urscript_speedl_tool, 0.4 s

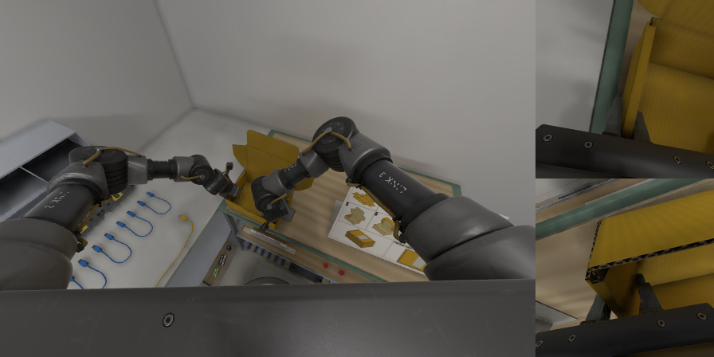R 66 703 334, 21 90 39, -88 -1 48, 35. L -146 713 439, 19 91 38, 89 0 -45, 10. Base. Head -1 54. Camera 754, 0 81 58, 100 0 0

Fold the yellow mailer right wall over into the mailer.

speedl(in_tool([0.001, -0.005, 0.003, 0.00, 0.00, 0.00]), a=5) # right
rq_move(183) # right
speedl(in_tool([0.000, 0.000, 0.000, 0.00, 0.00, 0.00]), a=5) # left
rq_move(234) # left
set_base([0.000, 0.000, 0.000])
set_head([0.00, 0.00])
